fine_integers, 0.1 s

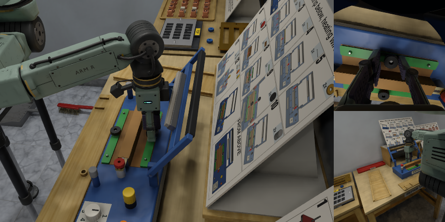R 646 -223 88, -1 0 -100, 17 -99 0, 34. Base. Camera 793 -821 660, -13 76 -64, 99 14 -4
64635,-22330,8840,-31294,-2615,100,3385,0,0,0

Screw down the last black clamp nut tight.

64593,-22230,8843,-31287,-2518,105,2314,-3,-6,0
